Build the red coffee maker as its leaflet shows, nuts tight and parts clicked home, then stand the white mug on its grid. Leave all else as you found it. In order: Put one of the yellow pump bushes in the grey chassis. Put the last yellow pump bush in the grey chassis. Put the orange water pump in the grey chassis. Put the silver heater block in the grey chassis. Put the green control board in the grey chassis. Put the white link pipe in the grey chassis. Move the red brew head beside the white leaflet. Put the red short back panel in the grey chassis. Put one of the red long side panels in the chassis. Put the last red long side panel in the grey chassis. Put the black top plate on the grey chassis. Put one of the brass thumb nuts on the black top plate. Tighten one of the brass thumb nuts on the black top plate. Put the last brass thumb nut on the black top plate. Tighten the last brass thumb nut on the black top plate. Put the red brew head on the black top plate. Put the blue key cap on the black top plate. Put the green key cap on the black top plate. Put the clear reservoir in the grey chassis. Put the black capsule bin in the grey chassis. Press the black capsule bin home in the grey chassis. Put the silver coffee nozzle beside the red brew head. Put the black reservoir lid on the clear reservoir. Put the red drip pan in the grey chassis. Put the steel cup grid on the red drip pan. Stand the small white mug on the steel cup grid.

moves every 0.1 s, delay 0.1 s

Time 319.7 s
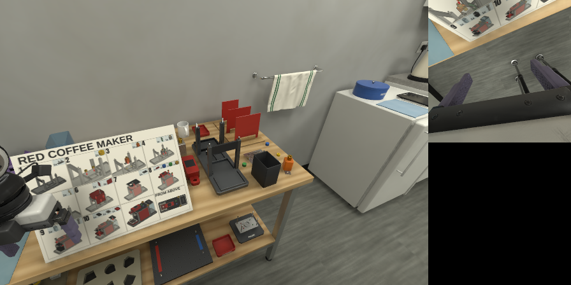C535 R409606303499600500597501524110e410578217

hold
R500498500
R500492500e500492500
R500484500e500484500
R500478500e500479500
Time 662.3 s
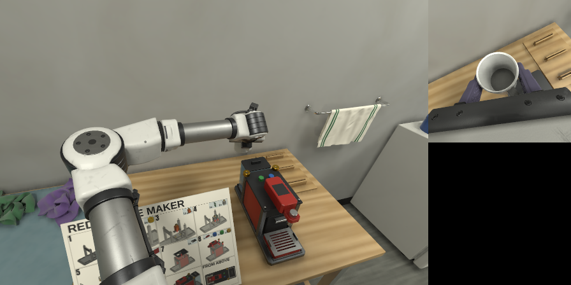C535 R527604401500567574600500500059e447556316

R524498444500496500500e509496504
R525498444500496500500e512506510
R524498445499496500500e516503511
R524498445499496500500e523494511
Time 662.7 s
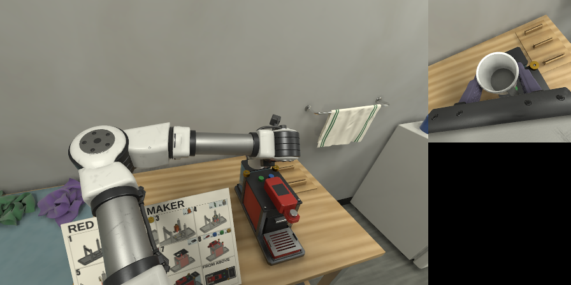C535 R537602377496567574600500505059e450557318

R524497444500496500500e529490511
R524497444500496500500
R524498444499495500500
R524499444499495500500e546483509
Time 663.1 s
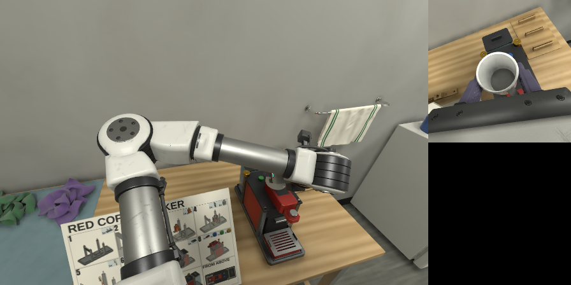C535 R549600350491567573599500512059e466551323

R524503445500496500500e551485508
R523511447500496500500e555492509
R520527454500496500500e555504511
R515542464499496500500
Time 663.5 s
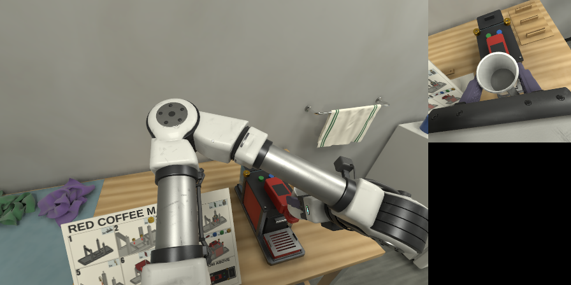C535 R558604330488567573599499517059e482547326

R509552478499496500500e542517508
R504557489500496499500e535512504
R501560496500497499500e528519505
R499559500
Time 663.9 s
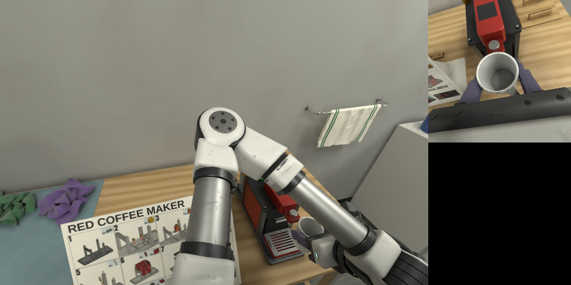C535 R561627322483567572597499523059e502553329

R497552507
R496542515499500500500
R494526523
R493511528
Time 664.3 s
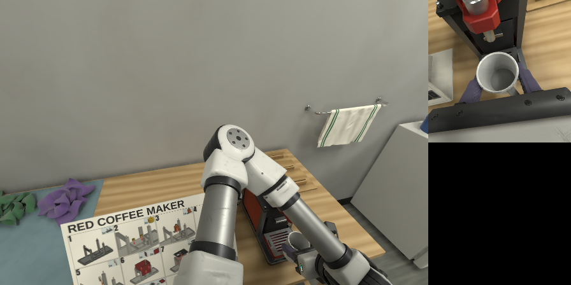C535 R559648328483568572597499524059e506565332

R493502525
R495500520
R498500511
hold
